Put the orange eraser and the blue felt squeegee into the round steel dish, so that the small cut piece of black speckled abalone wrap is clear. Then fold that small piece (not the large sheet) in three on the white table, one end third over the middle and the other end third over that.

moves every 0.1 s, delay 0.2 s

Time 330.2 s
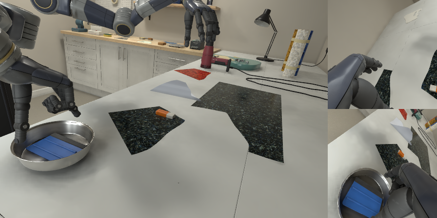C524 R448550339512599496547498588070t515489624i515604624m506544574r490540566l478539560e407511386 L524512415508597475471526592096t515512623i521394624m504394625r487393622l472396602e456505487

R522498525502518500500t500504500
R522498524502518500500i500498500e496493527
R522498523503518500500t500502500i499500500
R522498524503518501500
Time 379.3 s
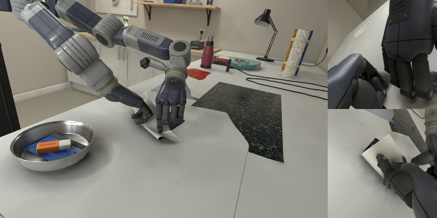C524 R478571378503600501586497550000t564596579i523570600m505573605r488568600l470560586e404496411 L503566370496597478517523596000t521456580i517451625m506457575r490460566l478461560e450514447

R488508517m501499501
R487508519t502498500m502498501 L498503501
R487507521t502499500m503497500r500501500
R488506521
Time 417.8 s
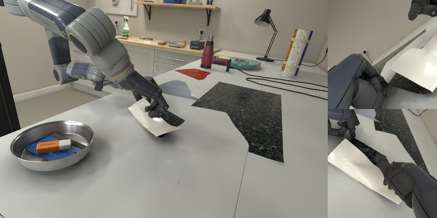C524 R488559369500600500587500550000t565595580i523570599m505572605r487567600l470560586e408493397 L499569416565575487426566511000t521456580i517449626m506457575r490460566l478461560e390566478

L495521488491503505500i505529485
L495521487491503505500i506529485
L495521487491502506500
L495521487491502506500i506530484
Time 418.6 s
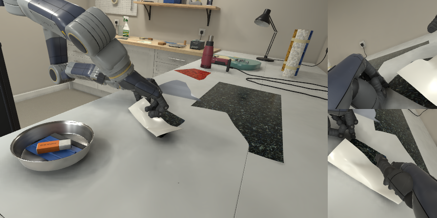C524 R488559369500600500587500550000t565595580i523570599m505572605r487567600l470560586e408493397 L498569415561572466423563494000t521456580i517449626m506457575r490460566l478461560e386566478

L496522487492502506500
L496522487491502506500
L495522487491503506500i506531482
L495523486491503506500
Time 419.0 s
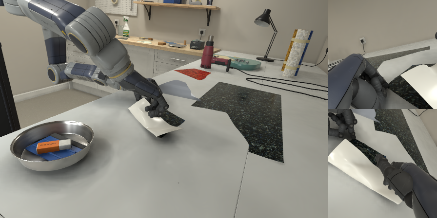C524 R488559369500600500587500550000t565595580i523570599m505572605r487567600l470560586e408493397 L498568415560568457421560486000t521456580i517449625m506457575r490460566l478461560e385566478

L496523486492502506500
L495523486493502507500
L495523486495502506500i506530483
hold
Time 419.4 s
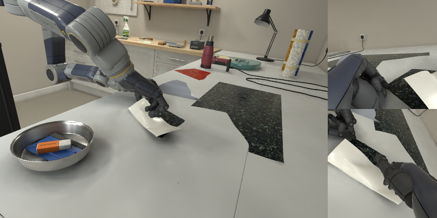C524 R488559369500600500587500550000t565595580i523570599m505572605r487567600l470560586e408493397 L498568415558562447420556479000t521456580i517450625m506457575r490460566l478461560e383566478

hold
hold
L496518488
L497513490i506530484
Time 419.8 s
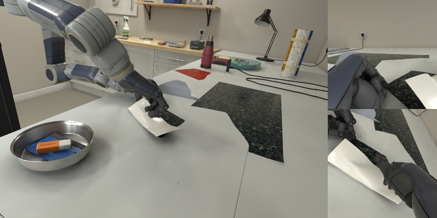C524 R488559369500600500587500550000t565595580i523570599m505572605r487567600l470560586e408493397 L498568415557560445420555476000t521456580i517450625m506457575r490460566l478461560e383566478

L498509492
L497505495
L496500496501502503500i506526485
R496500500 L495496499i506525485
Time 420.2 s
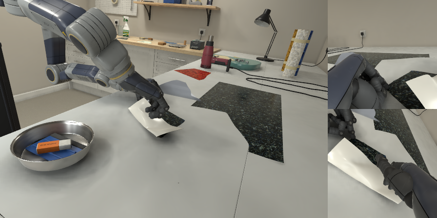C524 R489560368500600500587500550000t565595580i523570599m505572605r487567600l470560586e408493396 L499568415556562445418553477000t521456580i518455624m506457575r490460566l478461560e384566477

R490506504 L492493505t500499500i504518488
R486514509 L490491510500501500500i502509494
R487517510 L488493509501505500500i498491505
R489517508 L486496504502510500500i497486507
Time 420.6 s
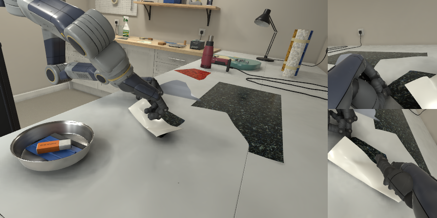C524 R487562369500600500587500550000t565595580i523570599m505572605r487567600l470560586e407494400 L497566415553564444417552479000t521458581i520469616m506457575r490460566l478461560e381566477

R491518504e498506504 L484498499503514499500i498488505
R493517499e499506500 L482500494503516499500i499494503
R496513499e501506496 L481501491503516498500
R497511499 L481502489503516498500i500500501
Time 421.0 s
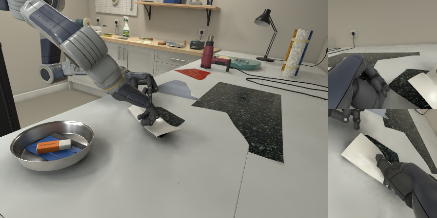C524 R483569372500600500587500550000t565595580i523570599m505572605r487567600l470560586e406496403 L491565417545565439415552494000t521456580i518455623m506457575r490460566l478461560e376566476

R497508499 L482503488502514498500i500499500
L485504489502512499500
Rm500498501 L490503492502508499500
R497506499i500499501 L496501495501504499500
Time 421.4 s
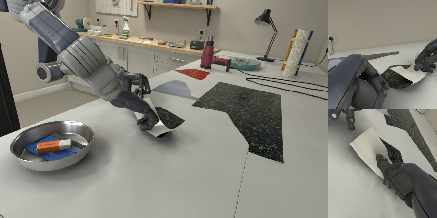C524 R483572372502600501587498550000t565595580i523570599m505574604r487567600l470560586e406497403 L482566412531567432418554516000t521456580i518454624m506457575r490460566l478461560e374565475

Rm501497502
hold
L499500500i499498501
hold
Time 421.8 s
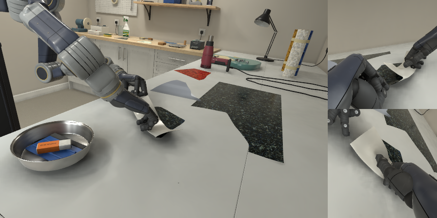C524 R483572372502600501587498550000t565595580i523569600m505573605r487567600l470560586e406497403 L481566411529567432419555520000t521456580i518454624m506457575r490460566l478461560e374565475

Rm500497502 L498500498
L494500495
L492501491
L492501486
Ri500501499 L497501486
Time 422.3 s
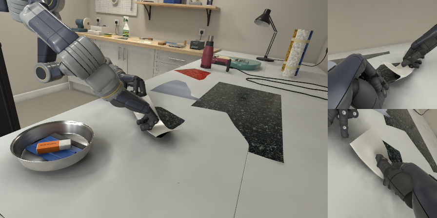C524 R483571372502600501587498550000t565595580i523569600m505573606r487567600l470560586e406497403 L479567409529567432419555520000t521456580i517453624m506457575r490460566l478461560e373564475

L507501490
L514500496
L517499503
L518499507i500498501
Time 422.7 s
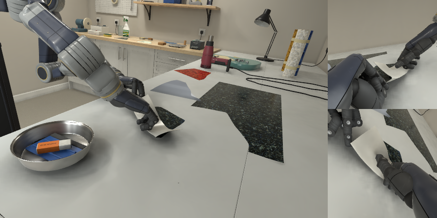C524 R483571372502600501587498550000t565595580i523570599m505572606r487567600l470560586e406497403 L481567405529567432419555520000t521456580i518454624m506457575r490460566l478461560e377565476

Ri500500501m500497500 L518500508499500501500i500497501
L517500508e518502506
L517499508i499496501
Rm501497501 L518500509499500501500
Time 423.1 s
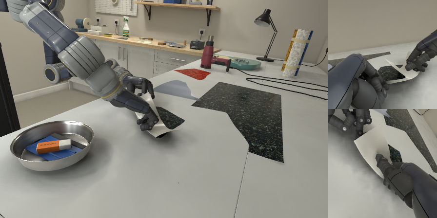C524 R483572372502600501587498550000t565595580i523570599m505572605r487567600l470560586e406497403 L489567408528567431418554519000t521456580i518454624m506457575r490460566l478461560e384565478

L518499507499502501500
L518500504500505500500i499498501
L518500499501509499500i500499501
L518499495501512499500i499498501
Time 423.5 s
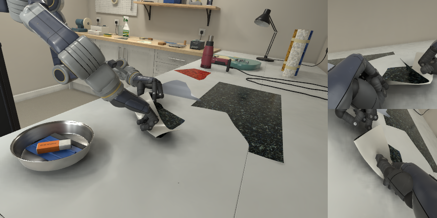C524 R483572372502600501587498550000t565595580i523570600m505573605r487567600l470560586e407497403 L497567411525566429419554522000t521456580i517452624m506457575r490460566l478461560e394565481

L517499492502515498500
L516499489503516497500
Rm500496500 L515498487504517496500i500499500
L514498487503517496500
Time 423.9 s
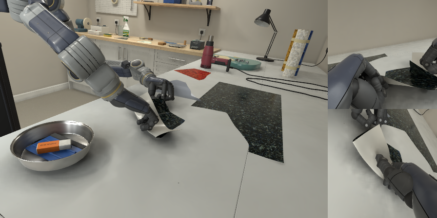C524 R483572372502600501587498550000t565595580i523570600m505572605r487567600l470560586e406497403 L505567408511568427427555540000t521456580i517451625m506457575r490460566l478461560e411560484

L513498487502516496500
L511497488502514497500
L508497490502512497500
Ri500501500 L505498493501508498500i499496501
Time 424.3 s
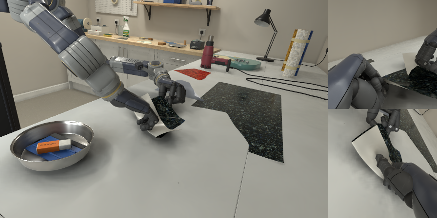C524 R483572372502600501587498550000t565595580i523569600m505572605r487567600l470560586e406497403 L510566402497570429442557559000t521456580i518454624m506457575r490460566l478461560e427551483

hold
Rm500497501
L499499499i499495502
L499499499
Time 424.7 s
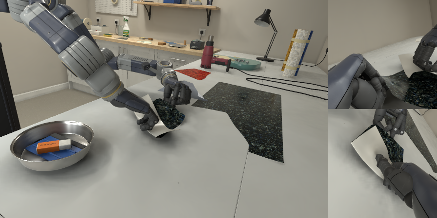C524 R483572372502600501587498550000t565595580i523570599m505572605r487567600l470560586e406497403 L512566401493571430448558563000t521456580i517454624m506457575r490460566l478461560e432548481

Li499495502
hold
L499500499
Li499500500
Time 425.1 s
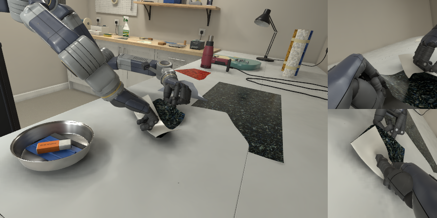C524 R483572372502600501587498550000t565595580i523570599m505572605r487567600l470560586e406497403 L512566400494571430448558563000t521456580i517449625m506457575r490460566l478461560e432548481

Li500501500
Li500502499
Rm501497501
R496506499 Li500502499
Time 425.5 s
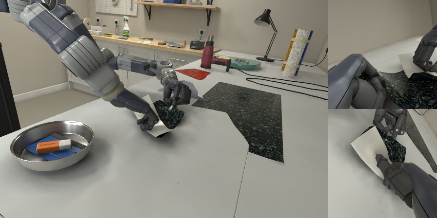C524 R483572372502600501587498550000t565595580i523570599m505572605r487567600l470560586e406497403 L512566400494571430448558563000t521456580i517450625m506457575r490460566l478461560e432548481

R496500500 Li500503499
R495492502 Li500503499
R496483510 Li500503499
R497476520 Li500501500
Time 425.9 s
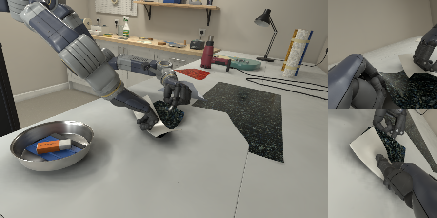C524 R483570372501600501587499550000t565595580i523570600m505571606r487567600l470560586e406496404 L512566400494571430447557563000t521456580i517453624m506457575r490460566l478461560e432548481

R498480527m500501500e493489518 L497499500
R499490530m499502499e493492516 Li500498500e503498501
R499503523m499503499
R499514512
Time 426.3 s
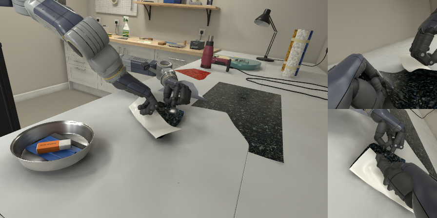C524 R483563384500600500587500550000t565595580i523570600m505570606r487567600l470560586e403492413 L512566400493571430448557563000t521456580i517453624m506457575r490460566l478461560e432548481

R499520504
R499518501 L499499499500501499500i499497500
R498514499 L498495499501503498500
R497509499 L497491498501505496500
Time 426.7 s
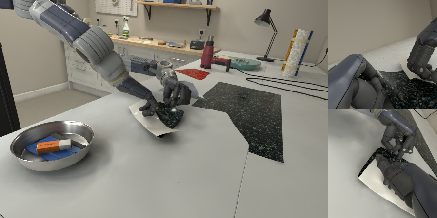C524 R483570387500600500587500550000t565595580i523570600m505574605r487567600l470560586e403496414 L512566400493571430448558563000t521456580i518454624m506457575r490460566l478461560e432547481

L496490497502507495500i499496501
Ri500499500m501498501 L496491497502508495500
Rm501498502 L495491497502508495500i499496501
L493491496502507494500i499495501
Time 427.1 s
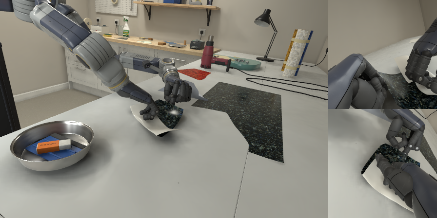C524 R483571387501600501587499550000t565595580i523570600m505574604r487567600l470560586e403497413 L511563400492573432458559569000t521456580i517454624m506457575r490460566l478461560e436544481

Rm500498502 L492492496502506493500
L493494496501506494500i499495501
L495496497i499495501
Rm500497501 L497498499500501499500i499494501
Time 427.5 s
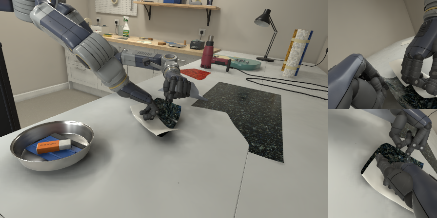C524 R484571387501600501587499550000t565595580i523569599m505573605r487567600l470560586e403497413 L509560398492575435471561574000t521456580i517453624m506457575r490460566l478461560e437543480

L498499500
Li499494502
Ri500501500
L495497498i499496501
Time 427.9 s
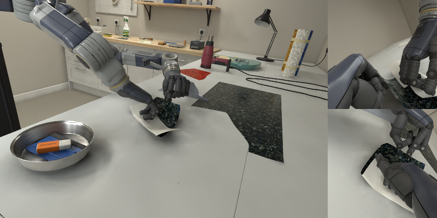C524 R484571387501600501587499550000t565595580i523569599m505573605r487567600l470560586e403497413 L508560398492575435472561574000t521456580i517451625m506457575r490460566l478461560e437543480

R496503498m501497502 L491495497i499499500
R495502498 L488495497i500501500
R494502497 L487496497i500502499
R492502496 L487497497i500503499
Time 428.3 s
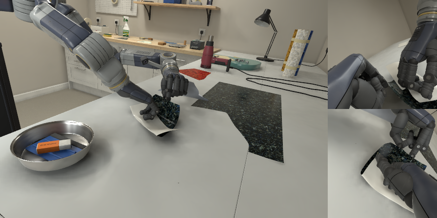C524 R484571387501600501587499550000t565595580i523570599m505573606r487567600l470560586e403496413 L505558397492575435472561574000t521456580i516447626m506457575r490460566l478461560e435544481

R490502496m500496500 L487499497i500503499
R488503495 L487500497i500505499
R488503494m500495499 L487502496
R488503493m500495498 L488504496
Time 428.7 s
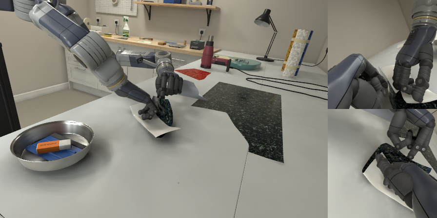C524 R482571386501600501587499550000t565595580i523570599m505574607r487567600l470560586e402496414 L501558397492575435472561574000t521456580i517449625m506457575r490460566l478461560e432548482

R488504493m500493498e501498499 L489506496i500503499
R488505493m500490497 L491507496e496503500
R489505494m500488497 L491509496
Rm500487497 L492508496
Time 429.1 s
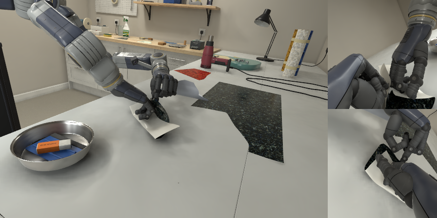C524 R480570386501600501587498550000t565595580i523570599m505579606r487567600l470560586e402494415 L498560396492575434472562573000t521456580i517451625m506457575r490460566l478461560e429550483

R491506495m500488498
Rm501487498r500501500
Li501505498
Rm501491499 L497504497
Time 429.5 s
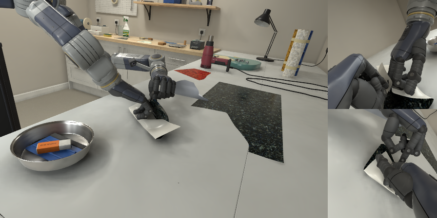C524 R479570385501600501587498550000t565595580i523570599m505572604r487567600l470560586e402494415 L496561395492575434472562573000t521456580i517451625m506457575r490460566l478461560e428550483

R494506496
R491507495499500502500 L496504496i501505498
R488508493499500503500i500500501 L495506495502501500500i501506498
R486508492r500501501 L494508494i501506498
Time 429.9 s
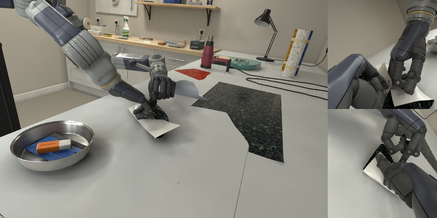C524 R478570385501600501587499550000t565595580i523570599m505571604r488567600l470560586e402494415 L496561395492575434472562573000t521456580i517451625m506457575r490460566l478461560e428551483

R485509492m500493500 L493510495501501501500
R486509492r500499500 L493512495501501501500
R489508493i500498499m500497500r500498500 L494513496
R491508494r500497499 L495513497i501505497
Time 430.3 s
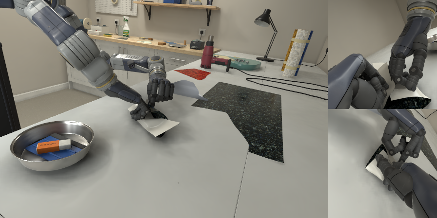C524 R476570384501600501586499550000t565595580i523571600m505569605r488570601l470560586e402494416 L495563394491575435472561574000t521456580i517452625m506457575r490460566l478461560e427551482

Ri500497499m500498499r500496499 L495514497i501506497
Rr500495499 L496513496
R493508495499501503500m499498500 L496511497t499501500i501508497
R494508495m499498500r500494499 L497510497i502509496
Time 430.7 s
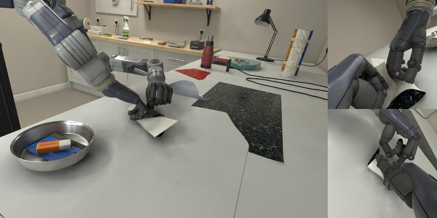C524 R475570383501600500586499550000t565595580i522569599m505570605r488570600l470560586e402494416 L494566394491575435472561574000t522456580i517452624m506457575r490460566l478461560e426552481

Rm500498500 Li502511496
Ri500501500m500499500 Li502512495
Rr499497499 Lt499500500i502513494
Ri500501500
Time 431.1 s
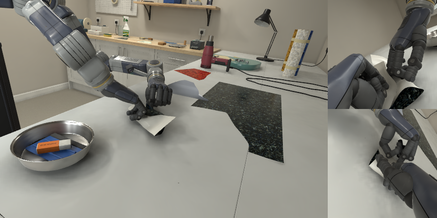C524 R474571383501600500586499550000t565595580i523568599m505571605r488566600l470560586e401494416 L494567394492575435472561574000t521456580i517453624m506457575r490460566l478461560e426552481

hold
Rr500501500 Li502513494
R496506495m500497501r500502500
R495496492
R495484488i500498498m500496498r501498498l500498498 Li502511495
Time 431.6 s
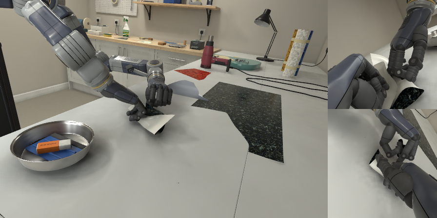C524 R474571383501600500586499550000t565595580i523569599m505573605r487564599l470560586e401494416 L494567394492575435472561574000t521456580i518454624m506457575r490460566l478461560e427552481

R501472484500501501500t500501500m500496498
R509461482502500497500t499501500i500497498m500497498 Lt500499500
R519460480504500494500t497502499i500497498m500497498r500498498l500498498e510481478
R528465480505500492500t500500499i500498499m500499498r500500499e512485471
